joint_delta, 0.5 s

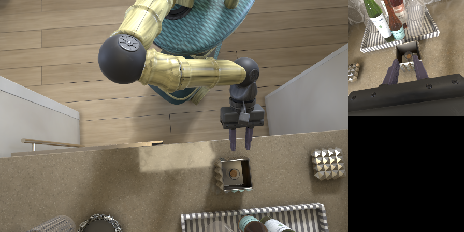R joints -17 59 79 132 52 -78 116, 303 466 1145, 57 58 -58, 71 -70 0, 32. Torso joints 805. Camera 452 336 1916, -11 -10 -99, -65 76 0

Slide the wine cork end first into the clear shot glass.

done
